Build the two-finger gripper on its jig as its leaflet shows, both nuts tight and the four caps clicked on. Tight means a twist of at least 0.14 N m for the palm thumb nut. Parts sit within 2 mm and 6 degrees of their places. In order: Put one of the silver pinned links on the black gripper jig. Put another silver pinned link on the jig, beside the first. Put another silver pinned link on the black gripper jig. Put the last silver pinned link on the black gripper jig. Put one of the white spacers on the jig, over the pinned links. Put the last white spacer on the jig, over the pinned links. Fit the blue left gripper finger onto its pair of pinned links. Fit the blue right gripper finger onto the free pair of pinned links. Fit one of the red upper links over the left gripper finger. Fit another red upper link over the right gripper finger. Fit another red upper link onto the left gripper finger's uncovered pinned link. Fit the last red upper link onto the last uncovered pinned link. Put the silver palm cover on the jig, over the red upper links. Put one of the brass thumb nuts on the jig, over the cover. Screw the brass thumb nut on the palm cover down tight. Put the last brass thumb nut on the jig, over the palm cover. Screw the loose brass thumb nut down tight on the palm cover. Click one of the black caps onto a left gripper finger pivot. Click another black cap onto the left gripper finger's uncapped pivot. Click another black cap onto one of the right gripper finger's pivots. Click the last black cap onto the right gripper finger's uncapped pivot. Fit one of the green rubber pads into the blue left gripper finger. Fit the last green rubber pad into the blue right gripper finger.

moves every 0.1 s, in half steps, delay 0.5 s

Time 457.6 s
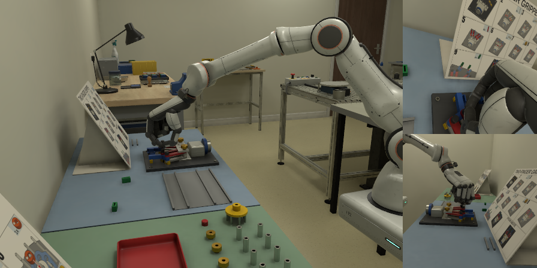C516 R464596541497600494406500534000t524557654i527573656m510564589r485561579l469559572e591502500

R502506496
R502508499
R503508501
R503506501
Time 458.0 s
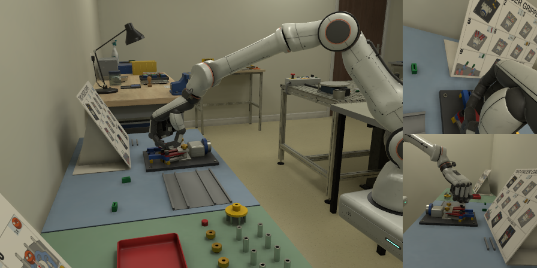C516 R468595537497600494406499534000t524557654i527573656m510564589r485561579l469559572e595499497

R503504498
R503502498
hold
hold
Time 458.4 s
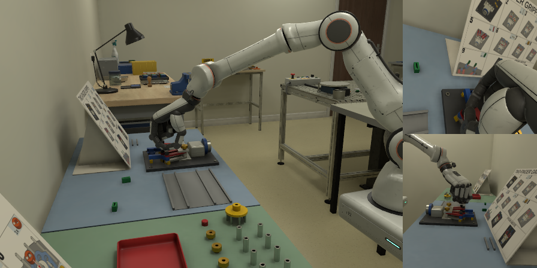C516 R468597536497600494406500534000t524557654i527573656m510564589r485561579l469559572e595499497

R502504499
R502506499
hold
hold
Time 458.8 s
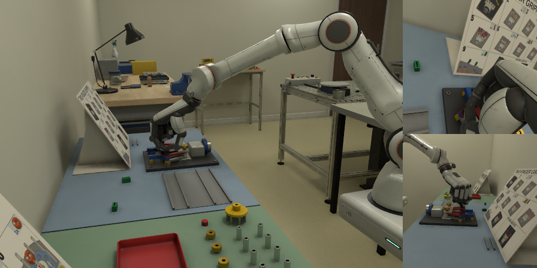C516 R468598536497600494406500534000t524557654i527573656m510564589r485561579l469559572e595499497

R502496499
R503488501
R502478499
R502474499
R502482499
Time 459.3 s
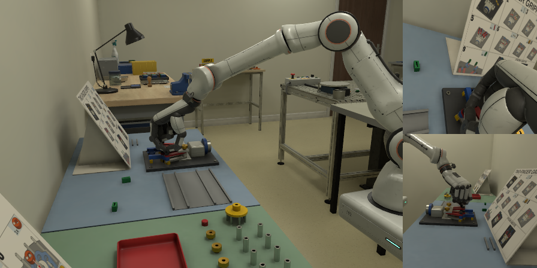C516 R468598536497600494406499534000t524557654i527573656m510564589r485561579l469559572e595499497

R502494499
hold
hold
hold
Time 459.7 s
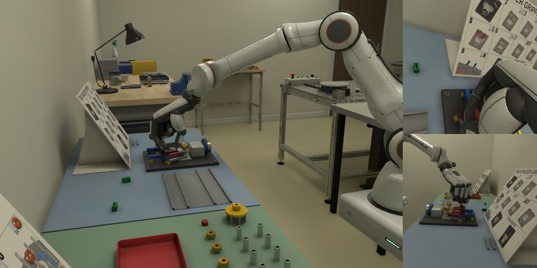C516 R468595536497600494406500534000t524557654i527573656m510564589r485561579l469559572e595499497

hold
R498482497500504500500t501506497i501495497m500499501r500500501l500500501
R492470491500508500500t501499499i500503499m500497505r500497504l501499502
R478476476502518499500t500491500i499511500m499500509r500499507l501498506
R464492462502530499500t500488500i498514500m499499510r500498508l501497510
R453502449502536499500r500499506
R451508446503540498500m500500503r500500503
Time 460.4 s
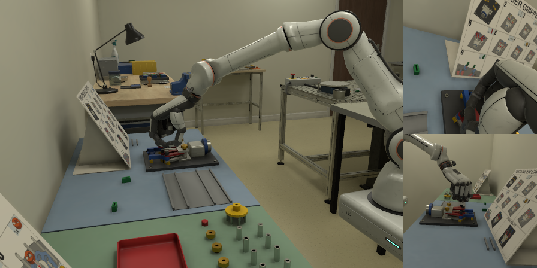C516 R468594536498600494406500534000t524557654i527573656m510564589r485561579l469559572e596499497

R448512441504542500500i500501500m500500503r500500503l501500502
R445516436504546500500m500500503r500500503l501500502
R444518434503548498500m500500503r500500503
R445520433503544498500m500500503r500499502
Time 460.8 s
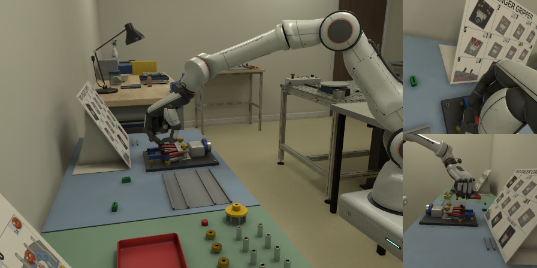C516 R463590531497600494412500547001t525550654i526583656m509563597r486559586l469557578e593500493

R454520439503538498500m500500503r500499502
R466522450502532499500
R477520465502522499500
R488516481502510499500
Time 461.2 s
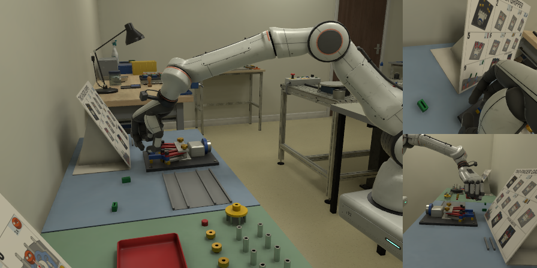C516 R450593518497600496435501576008t524545654i525588656m509562602r486558591l470556584e578511484

R497512492500502500500
hold
hold
hold
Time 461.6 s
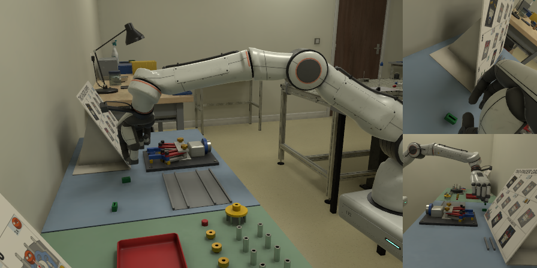C516 R442597507497600498457500590008t524545654i525588656m509562605r486557594l470556585e567524479

hold
hold
R501500502
hold
